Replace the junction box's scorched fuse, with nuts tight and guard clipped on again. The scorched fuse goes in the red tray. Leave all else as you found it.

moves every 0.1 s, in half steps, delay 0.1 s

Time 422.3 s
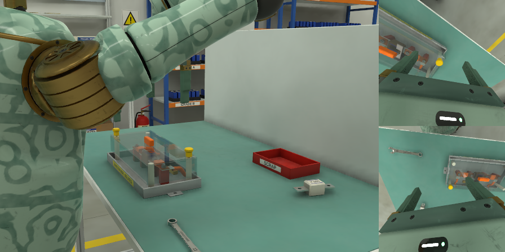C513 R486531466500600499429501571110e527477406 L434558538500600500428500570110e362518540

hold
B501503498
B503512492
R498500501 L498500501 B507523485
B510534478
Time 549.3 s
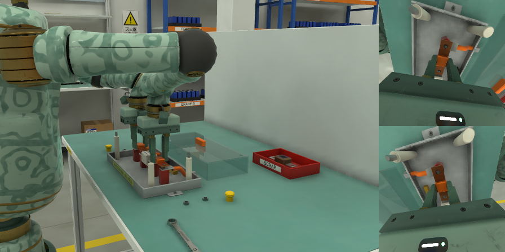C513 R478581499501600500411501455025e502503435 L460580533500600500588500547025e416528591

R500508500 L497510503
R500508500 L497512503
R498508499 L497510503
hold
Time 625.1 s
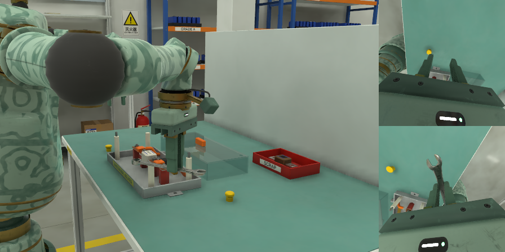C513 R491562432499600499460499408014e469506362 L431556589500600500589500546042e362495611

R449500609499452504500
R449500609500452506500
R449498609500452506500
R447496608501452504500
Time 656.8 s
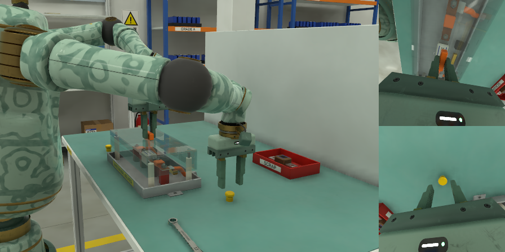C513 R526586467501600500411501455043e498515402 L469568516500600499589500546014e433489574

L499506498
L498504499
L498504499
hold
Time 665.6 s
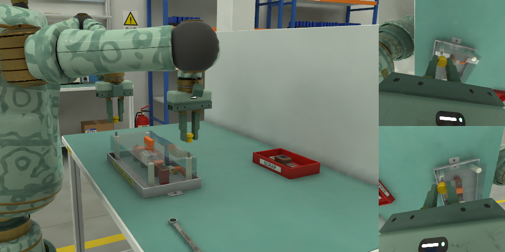C513 R500562488501600500411501454023e501500416 L439562545501600500589500546022e401484602

R498526501 L499524496
R499530502 L499528498
R499526502 L501524498500500500500
R498520499 L499518498
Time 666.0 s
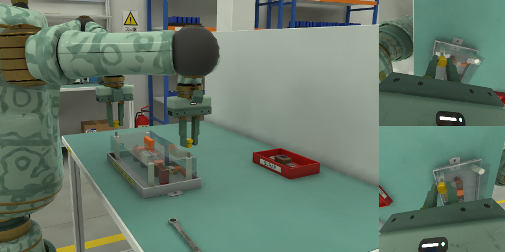C513 R500566488501600500411501454023e502503416 L439566544500600500589500546022e402487602

R500514500 L498514499
R498510499 L500512500
R498508499 L500508500
L500504500
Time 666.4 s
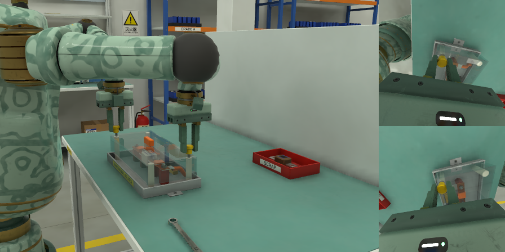C513 R500570488501600500411501454023e502505417 L439570544500600500589500546022e404490602

hold
R500500500
hold
L498500499
R498504499 L498504499
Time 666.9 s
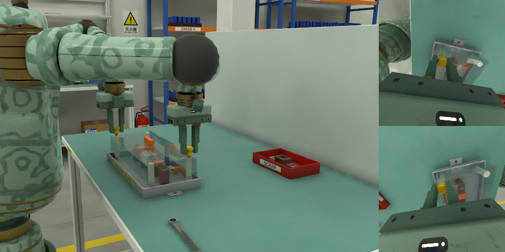C513 R500571488501600500411501454023e502506417 L439570544500600500589500546022e404490602

R498508499 L498510499
R498510499 L498510499
R500510500 L498508499
R499510502502500501500
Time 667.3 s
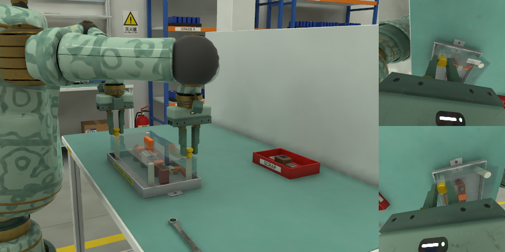C513 R500572488501600500411501454023e502506417 L439572544501600500589500546022e404491602

hold
hold
R500506500 L499502498
R499502502 L499498498
R499500502 L499496498
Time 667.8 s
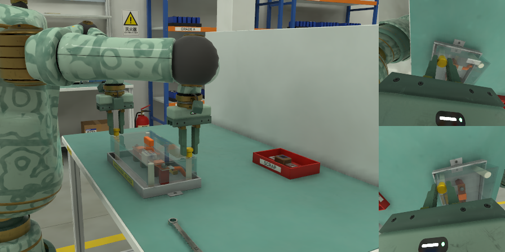C513 R500572488501600500411501454023e502506416 L439572544500600500589500546022e404491602

hold
hold
R498500501500500500518 L499496498500500500518
hold
hold
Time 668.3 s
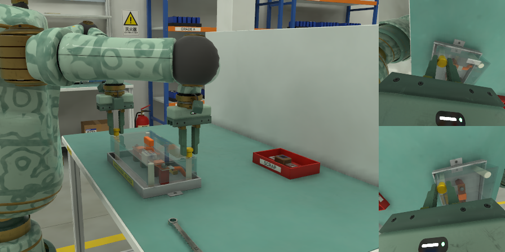C513 R500572488501600500411501454039e502506417 L439572544500600500589500546039e404491602

R500500500
R501486498 L500488500
R499460498 L498466501
R496442482500500500520 L493446511
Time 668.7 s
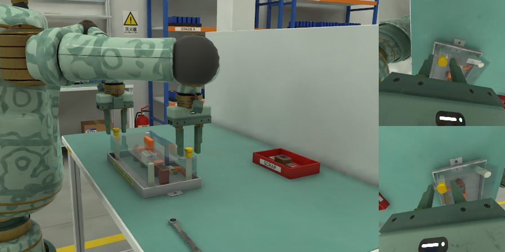C513 R500570488501600500411501454041e502504416 L439569544500600500589500546040e403488602

R493436455 L487434526
R491442425 L479434550500500500520
R487452399500500500500 L467444578
R484460388 L461452593
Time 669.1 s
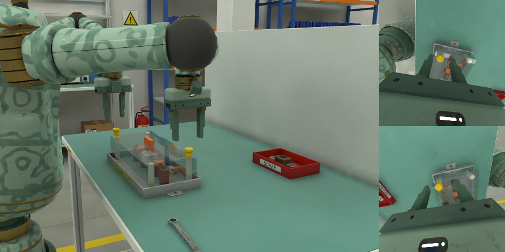C513 R498557476501600501411502454061e497497400 L435556553501600500589499546060e386483607

R482462386 L460456597
R484464395498502501500 L465460586501500502500
R486468410 L472468569
R490476433 L481478549
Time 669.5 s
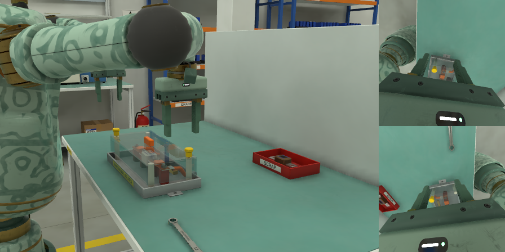C513 R495549455502600501411502455061e488497382 L428547570501600499589500546060e368486610

R496486462 L490488530
R500492484 L496496515
L498500506
R499500498
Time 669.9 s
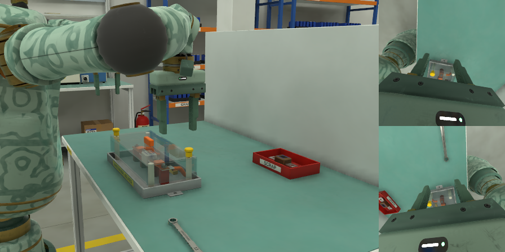C513 R494545445501600501411502455061e481497374 L425544578500600500589500546060e361488610

hold
hold
hold
hold
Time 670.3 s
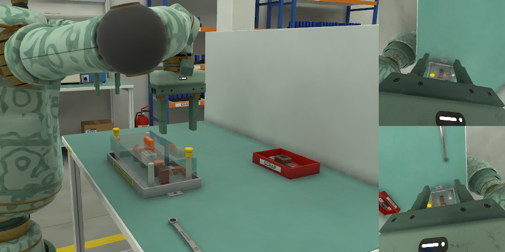C513 R494546445501600500411501455061e481497374 L425544578500600500589500546060e361488610

hold
hold
hold
hold
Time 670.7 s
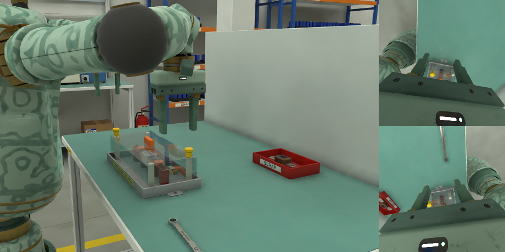C513 R494546445501600500411501455061e481497374 L425544578500600500589500546060e361488610

hold
hold
hold
hold
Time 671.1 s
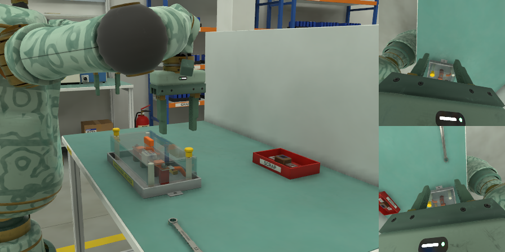C513 R494546445501600500411501455061e481497374 L425544578500600500589500546060e361488610

done
